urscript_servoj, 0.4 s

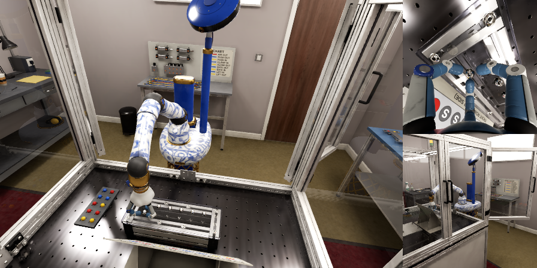R joints 15 49 20 71 -17 63 -108, 635 -38 938, 0 0 -100, -41 91 0, 27, tips 0 -22 132, 18 11 132, -18 11 132. Torso joints 554. Base. Camera 1169 209 1682, -85 -5 -52, -9 100 5
servoj([0.2639, 0.8619, 0.3468, 1.2335, -0.2918, 1.0936, -1.8871])
rq_move(207)
set_thumb([0.000, -0.022, 0.132])
set_index([0.018, 0.011, 0.132])
set_middle([-0.018, 0.011, 0.132])
set_torso([0.554])
set_base([0.000, 0.000, 0.0000])

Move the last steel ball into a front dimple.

rq_move(233)
set_thumb([0.000, -0.015, 0.132])
set_index([0.011, 0.007, 0.132])
set_middle([-0.012, 0.006, 0.132])
set_base([0.000, 0.000, 0.0002])
